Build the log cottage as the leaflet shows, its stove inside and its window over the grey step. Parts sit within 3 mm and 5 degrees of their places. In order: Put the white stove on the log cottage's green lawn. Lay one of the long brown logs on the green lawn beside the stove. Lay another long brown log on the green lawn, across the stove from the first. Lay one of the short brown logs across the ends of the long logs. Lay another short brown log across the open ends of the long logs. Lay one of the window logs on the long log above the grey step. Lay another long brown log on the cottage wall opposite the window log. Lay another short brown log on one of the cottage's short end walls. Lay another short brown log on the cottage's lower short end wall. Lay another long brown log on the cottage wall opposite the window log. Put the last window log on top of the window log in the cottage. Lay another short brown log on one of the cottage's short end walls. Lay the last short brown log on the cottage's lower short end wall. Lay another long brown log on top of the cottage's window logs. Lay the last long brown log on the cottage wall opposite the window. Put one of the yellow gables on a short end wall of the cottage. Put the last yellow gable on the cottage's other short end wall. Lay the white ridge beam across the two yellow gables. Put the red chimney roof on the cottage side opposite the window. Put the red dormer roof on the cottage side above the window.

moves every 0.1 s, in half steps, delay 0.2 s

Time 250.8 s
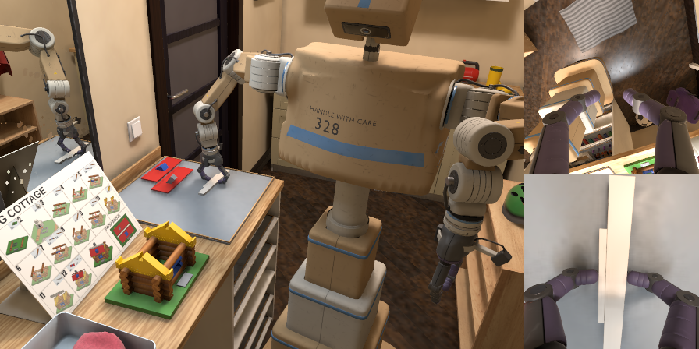C528 R457712621507599516592500461031t500477630i500524630e481597621 L589646409500600500432500426029t500523646i500478647e639567417

R504496503t500505497i500489495
R504490503t500509495i500482491
R502478502i500484492
R502466500t500510496i500485494
R502464500t500507498i500490497
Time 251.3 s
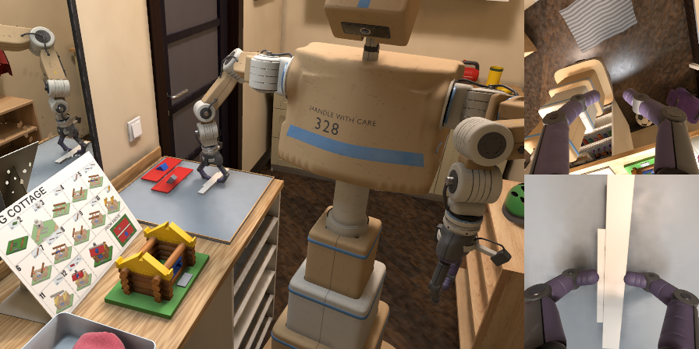C528 R457710621507599516592500461027t500478629i500521629e481596621 L588646409500600500432500426029t500523646i500478647e639567417

Rt500504499i500493499
R504492501i500493498
hold
hold
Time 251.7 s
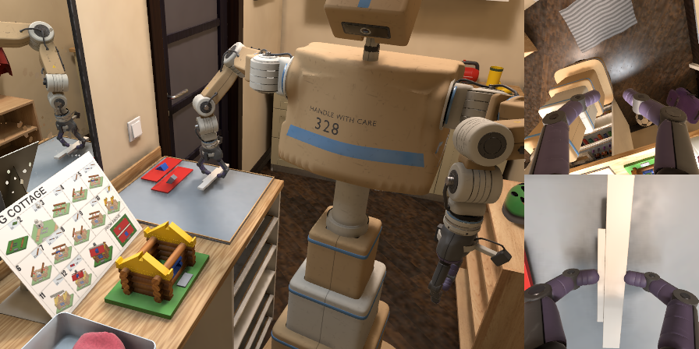C528 R457705621507598516592500461027t500478630i500522630e482592622 L588646409500600500432500426029t500523646i500478647e639567417

R500478498
R500452492
R497424475
R491406453t500506498i500490496e479426492
